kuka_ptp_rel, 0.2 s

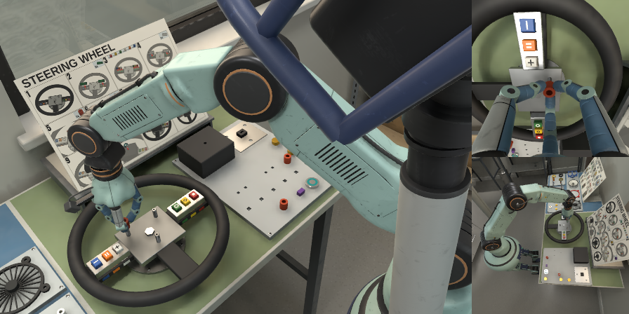R joints -22 37 79 -2 56 58, 525 229 90, 0 3 -100, 82 -57 -2, 14, tips 0 -17 146, 12 6 146, -13 8 146. Torso joints 255. Base. Camera -84 494 823, 51 -53 -68, -75 -66 -5

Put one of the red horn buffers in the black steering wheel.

PTP_REL {A1 -0.25, A2 -0.05, A3 0.21, A4 -0.73, A5 -0.17, A6 0.66}
GRIP(0.0)
